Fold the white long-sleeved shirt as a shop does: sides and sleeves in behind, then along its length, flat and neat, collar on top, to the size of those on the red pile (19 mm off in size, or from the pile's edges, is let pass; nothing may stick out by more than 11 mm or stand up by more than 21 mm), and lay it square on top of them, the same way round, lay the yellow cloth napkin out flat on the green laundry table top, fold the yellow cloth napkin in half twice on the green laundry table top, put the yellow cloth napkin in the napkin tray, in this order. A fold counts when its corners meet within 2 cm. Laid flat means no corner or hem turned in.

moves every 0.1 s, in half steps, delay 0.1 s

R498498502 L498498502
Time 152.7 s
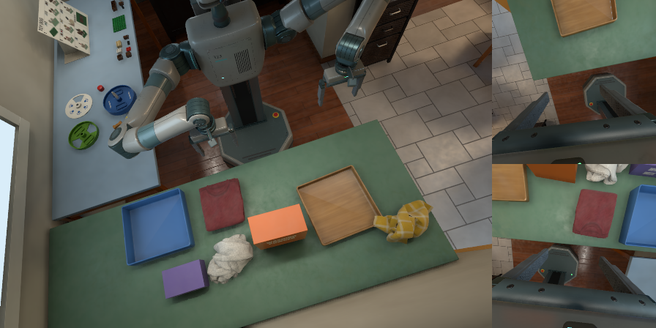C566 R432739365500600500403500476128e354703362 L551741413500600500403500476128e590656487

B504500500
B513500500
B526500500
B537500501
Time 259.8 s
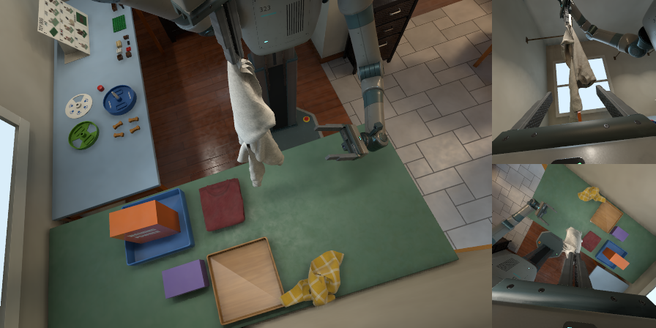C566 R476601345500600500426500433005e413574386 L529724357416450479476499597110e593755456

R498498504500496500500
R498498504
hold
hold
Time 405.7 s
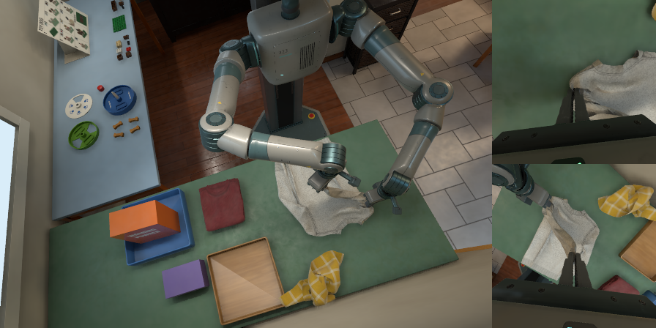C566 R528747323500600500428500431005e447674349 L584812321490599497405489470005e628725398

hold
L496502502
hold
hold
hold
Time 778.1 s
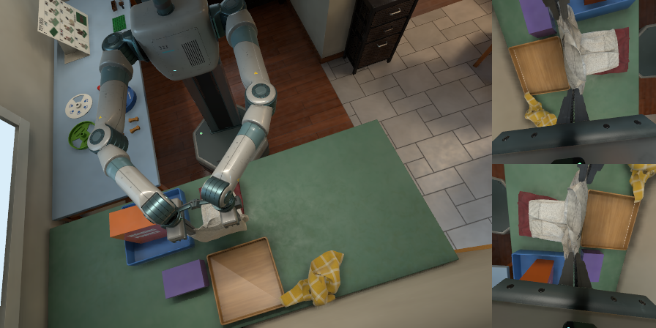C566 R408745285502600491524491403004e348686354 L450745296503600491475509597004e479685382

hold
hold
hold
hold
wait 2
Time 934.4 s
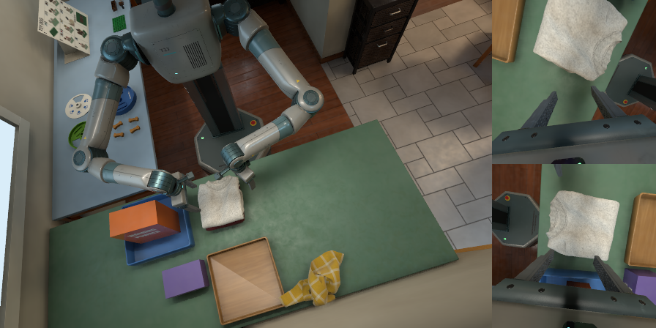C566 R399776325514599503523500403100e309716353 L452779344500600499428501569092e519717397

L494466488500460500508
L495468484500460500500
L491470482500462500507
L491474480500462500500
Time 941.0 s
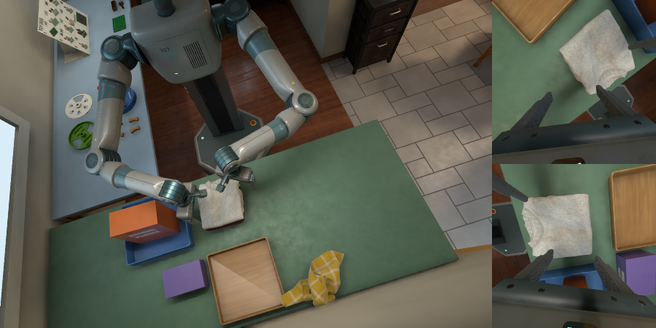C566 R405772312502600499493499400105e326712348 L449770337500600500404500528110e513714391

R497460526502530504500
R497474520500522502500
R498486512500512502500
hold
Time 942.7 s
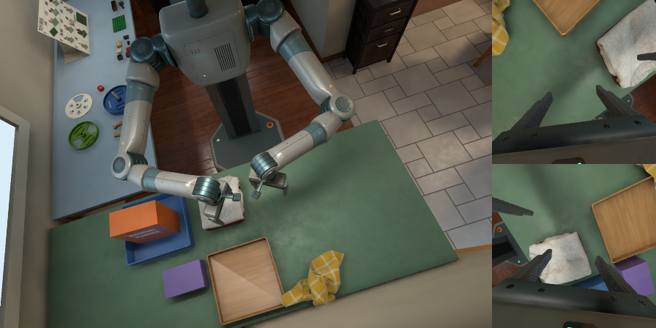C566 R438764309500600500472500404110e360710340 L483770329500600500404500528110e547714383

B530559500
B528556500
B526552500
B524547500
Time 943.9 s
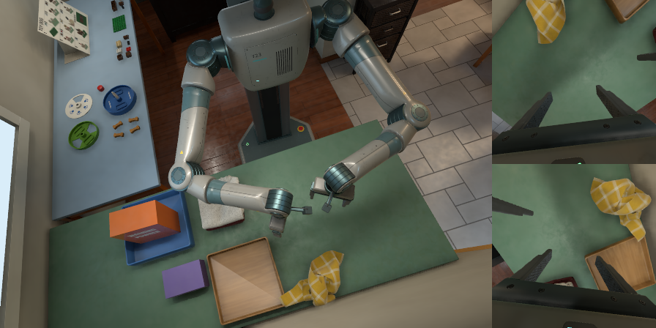C566 R490764297500600500472499404110e411710328 L534770317500600500404500528110e598714371

hold
hold
hold
hold
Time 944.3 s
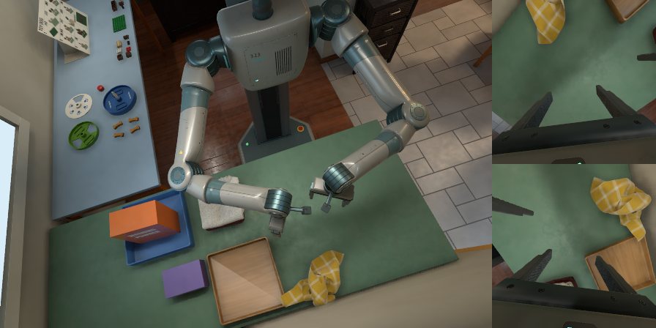C566 R490764297500600500472500404110e411710328 L535770316500600500404500528110e598714371

L500498502500500500503
R502498498498504498500 L502500498498498500500
R504500492496510496503 L506500490496494500492
R509502482494520494500 L513502480492490500500
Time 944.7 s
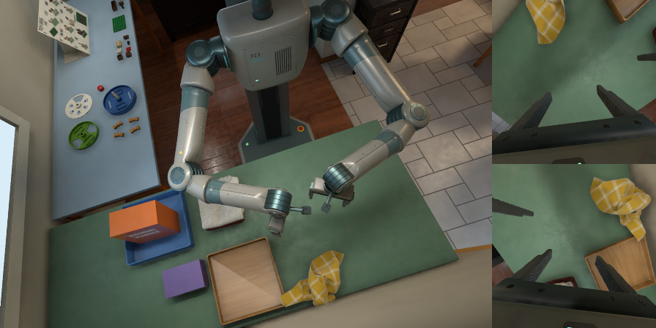C566 R490764297500600499471499404110e411710328 L534770316500600500404500528113e598714371

R509502474490528492495 L519502473490486500490
R511502466488534490500 L521502469488482500500
R512504460486538487500 L523502467486480501497
R512504458486540487500 L523502467486480501500
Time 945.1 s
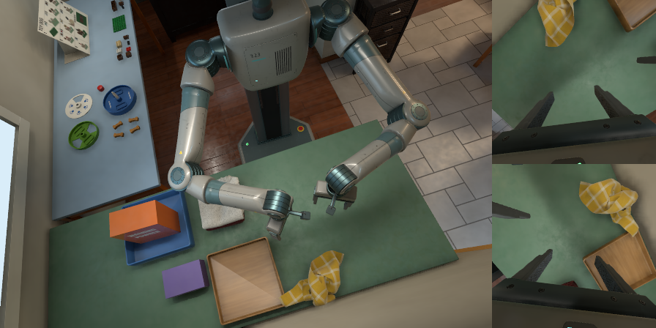C566 R491765293504600494457497410107e410712328 L537770312501600495402502521102e599715372

R514504458486540487500 L527504465486480501496
R514506458486540487500 L525506463486480499500
R514508458486540487497 L527508463486480499497
R510508458486540487507 L525508465484480499500
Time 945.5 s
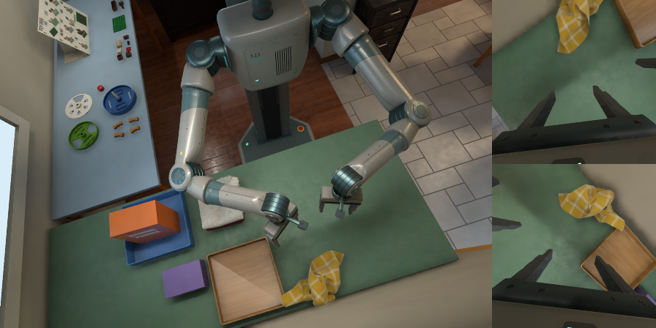C566 R493766285509598485436494423107e410714329 L542771305501599487400502508095e601716373

R510508456486538487500 L525506465484480499496
R510506456486538487500 L525504465484480499500
R512504456486538487500 L525502461486480499497
R514504458486540487500 L525504461486480501500
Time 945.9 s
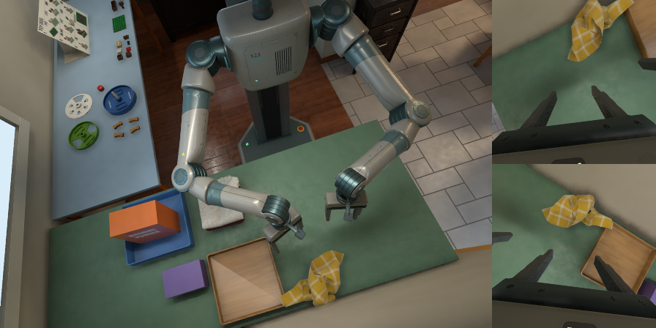C566 R495768276512596474418495443104e412718330 L547773298504597478400503494085e602718375

R516506461486540487496 L525506463486480501496
R515508463486538487500 L525506465486480499500
R511506464486536487500e520512501 L521504469486482499500
R509504472488528490500 L515502477488486500500
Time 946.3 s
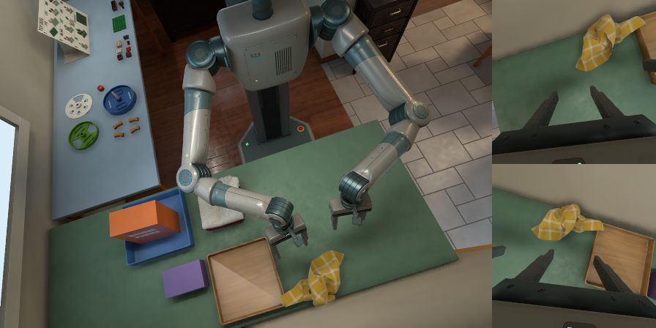C566 R498769270511593466407497462100e415720330 L551774292506596472401501483081e602719375

R505502480492520494500 L511500484492490500500e498500498
L506498492
hold
L500498502498498500500
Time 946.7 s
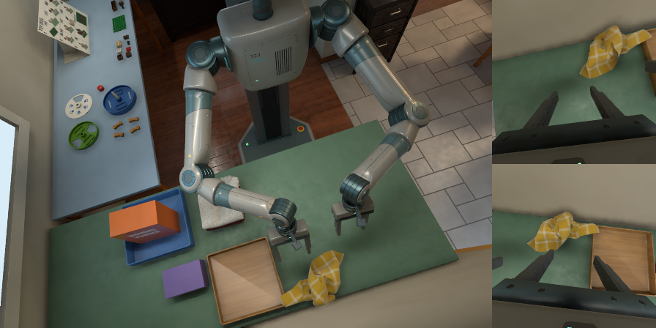C566 R499770265510591459403500476100e417721331 L553775288508594467403500476081e602719375

L500498502
hold
hold
L498504496502500502496
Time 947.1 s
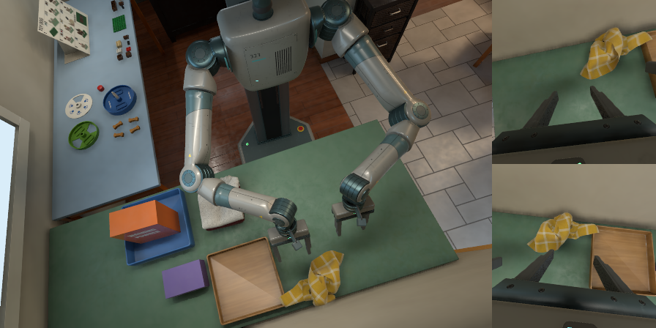C566 R499770265510591459403500476100e417721331 L553775288509594467403500476081e602719375

L496512488502502502487
L493524478504502506500
L491534468504502508490
L491542462504502510500
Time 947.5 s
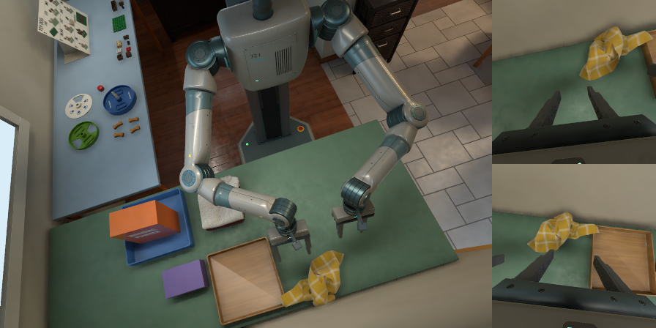C566 R499770265510591459403500476100e417721331 L553778285506595468403498476058e601720375

L492544460504502510490
L491548462504504512500
L491550464504504512490
L491554468504504512500
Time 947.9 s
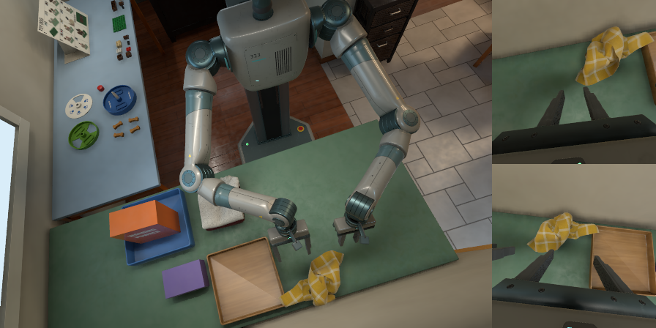C566 R499770265510591459403500476100e417721331 L551786278499596471403493478038e595722372

L491556470504502510497
L493554472
L495554474502500504500
L497554478
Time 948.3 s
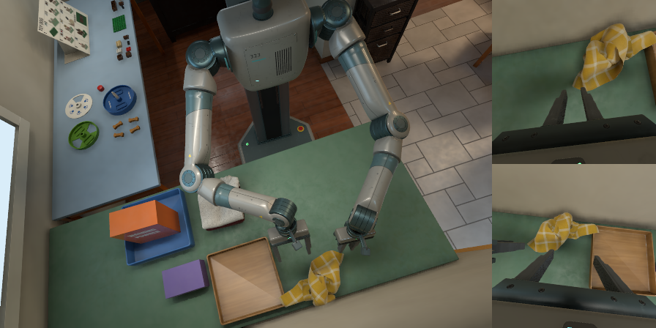C566 R499770265510591459403500476100e417721331 L550796272493596474403488479035e587726369

L495552480498500500497
L497542486498500500500
L496530490
hold
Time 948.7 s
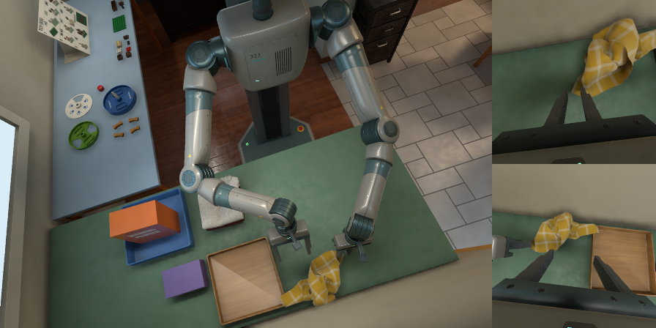C566 R499770265510591459403500476100e417721331 L549805268492596474403487479032e580728367

hold
hold
hold
L502500502
L502504502
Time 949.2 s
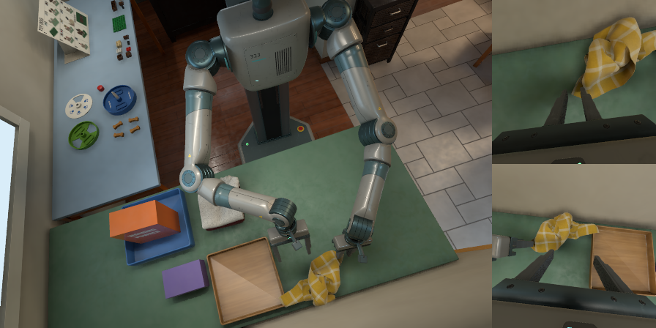C566 R499770265510591459403500476100e417721331 L549806268493596474403487479032e578729367

L500510502
L498512504
L498512504
L500508502
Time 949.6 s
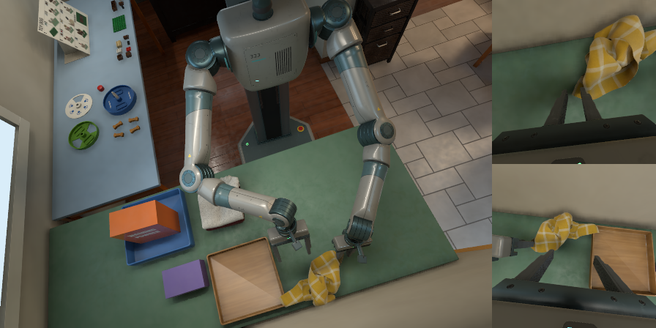C566 R499770265510591459403500476100e417721331 L549809267493596474403487479032e577729367

L500508502
L500508502
L498508504
L500506504
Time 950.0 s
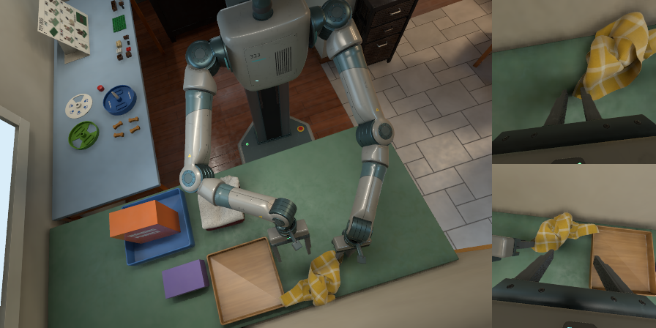C566 R499770265510591459403500476100e417721331 L549811267493596474403487479032e576730367

L500506504
L500498504
hold
hold
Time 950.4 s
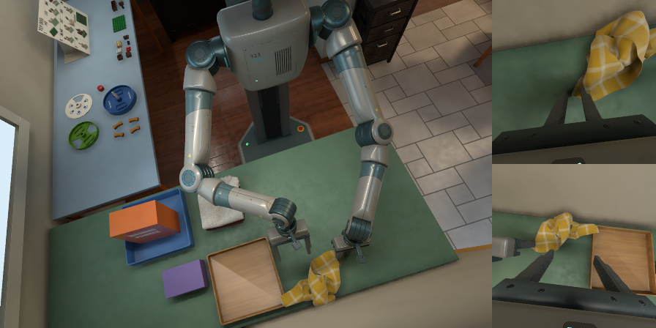C566 R499770265510591459403500476100e417721331 L549811267493596474403487479032e575730367

hold
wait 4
L500500502500500500495
hold
hold
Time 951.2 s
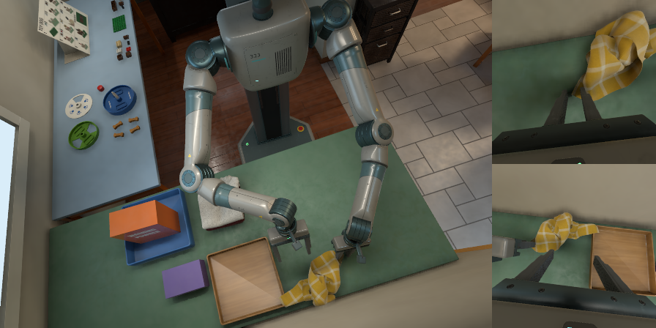C566 R499770265510591459403500476100e417721331 L549811267493596474403487479032e576730367

L500500502
L500502502500500500495
hold
L500500502500500500496
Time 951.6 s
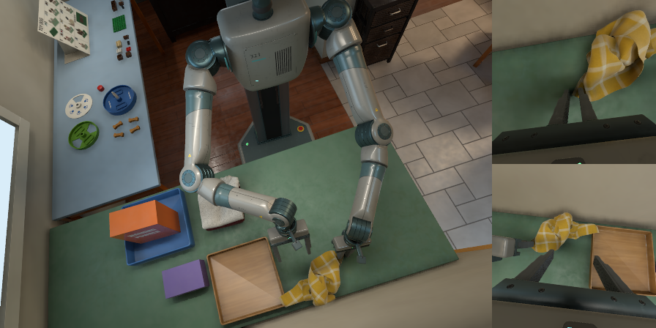C566 R499770265510591459403500476100e417721331 L549811267493596474403487479022e575730367

hold
L498500502498500502495
hold
hold
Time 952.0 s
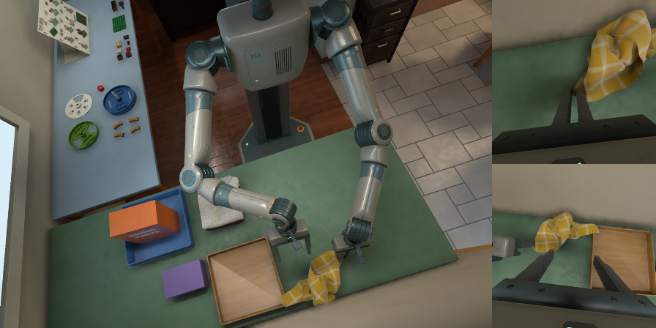C566 R499770265510591459403500476100e417722331 L549811267493596474403487479013e575730366

L500500502500500500500
L498500502500500500495
hold
L498500502
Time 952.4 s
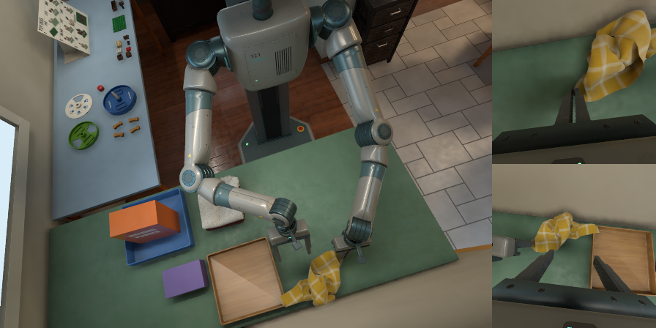C566 R499770265510591459403500476100e417721331 L549811267493596474403487479007e575730367

hold
L498500502500500500497
hold
hold
